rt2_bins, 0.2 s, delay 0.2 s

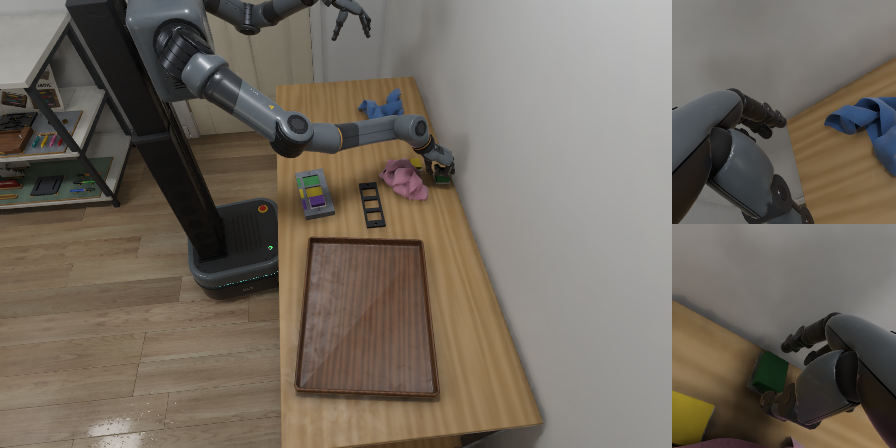R 728 -365 41, 0 0 -100, 95 -32 0, 22, tips 23 35 124, 29 105 124, 6 44 75, -13 40 66. L 588 146 251, 0 0 -100, -100 0 0, 96, tips 17 13 122, 29 -106 123, 6 -107 125, -18 -107 121. Base. Camera 209 -1118 953, 14 57 -81, 97 -25 -1

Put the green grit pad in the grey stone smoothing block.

0 128 127 125 128 128 130 195 128 128 128 128 128 128 128 128 128 128 128 128 128 128 128 128 128 128 0 128 128 128 128 128 128 128 128 128 128 128 128 128 128 128
